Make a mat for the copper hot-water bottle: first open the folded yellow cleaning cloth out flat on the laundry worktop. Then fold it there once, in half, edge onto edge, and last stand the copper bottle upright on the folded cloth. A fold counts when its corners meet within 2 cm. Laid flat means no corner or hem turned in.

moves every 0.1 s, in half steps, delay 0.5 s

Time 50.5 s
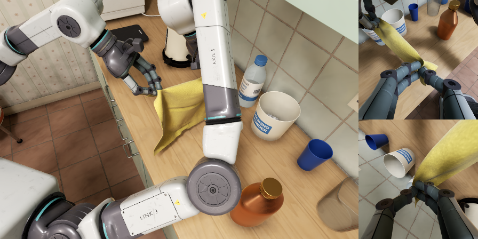C551 R533600382555581518419547536000t500491646i512502647m488503648e518602294 L487600359568573490473512404000t500508646i512497647m488496647e367603382

L496496498
R496496498
hold
hold
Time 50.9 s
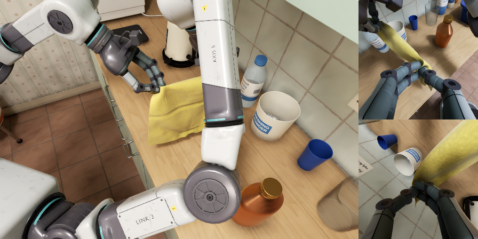C551 R535594378558580518421549537000t500491646i512502647m488503648e517600291 L489594355571570490474513404000t500508646i512497647m488496647e368600379

hold
hold
hold
hold
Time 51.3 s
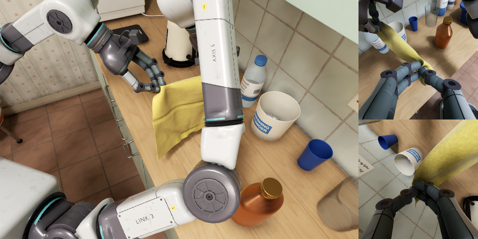C551 R535594378558579518421550536000t500491646i512502647m488503648e517599291 L489594355571569490474513404000t500508646i512497647m488496647e368601380

hold
hold
R497516501501500503500 L497516501502500505500
R495538506501498507500 L496538505502500510500
